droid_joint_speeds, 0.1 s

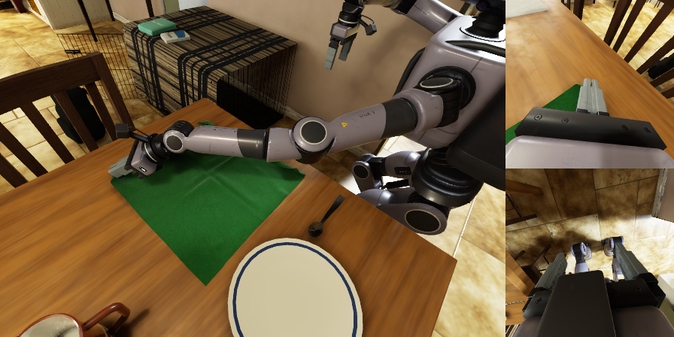R joints 103 6 -85 86 103 -97 81, 403 18 889, 0 0 -100, 0 -100 0, 94. L joints 64 59 -47 28 -131 32 21, 548 808 792, 58 61 -54, 72 -69 0, 2. Torso joints 207. Camera 40 888 1278, 42 -51 -75, -73 -68 6

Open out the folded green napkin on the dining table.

[0.00, 0.01, 0.00, 0.01, 0.00, 0.00, 0.00, 0.00, -0.10, 0.00, -0.06, -0.05, -0.53, -0.52, 0.60, 1.00, 0.000]
